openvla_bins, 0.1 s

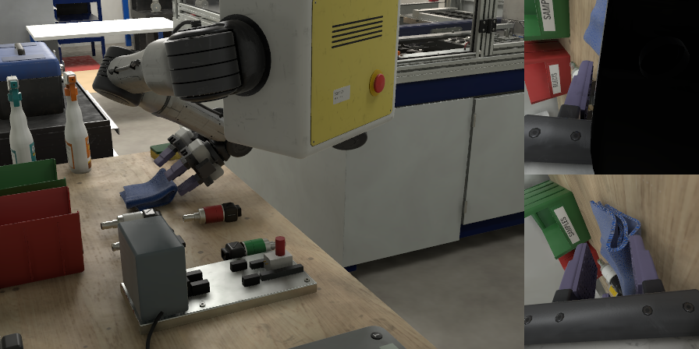R -239 -15 1623, -74 65 -17, 51 71 48, 38. L -201 17 1536, -80 60 -3, 51 71 49, 38. Base. Camera 604, -2 -94 -35

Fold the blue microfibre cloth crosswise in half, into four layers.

132 122 128 128 128 128 102 132 122 127 128 128 128 104 128 128 128
